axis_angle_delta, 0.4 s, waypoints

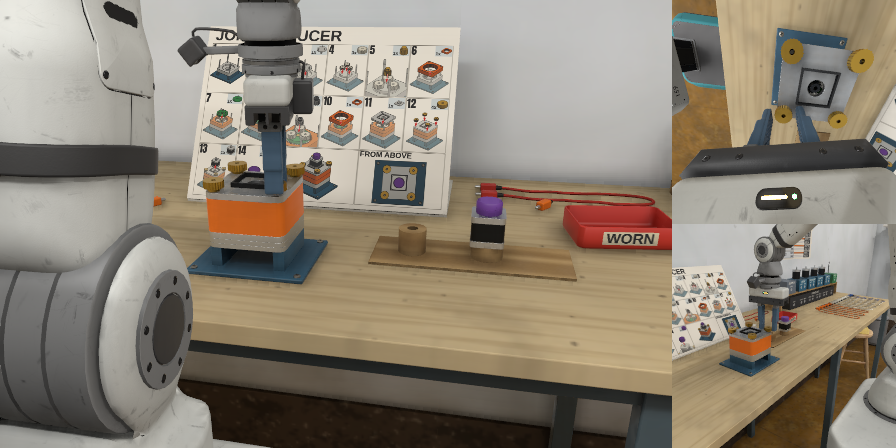R 461 9 121, 0 0 -100, 98 21 0, 32. Base. Camera -222 -220 334, 91 21 -35, 22 -97 -1

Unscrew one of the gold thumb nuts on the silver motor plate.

position: 0.0 0.0 0.1; rotation: 0.00 -0.01 -1.00 50.3
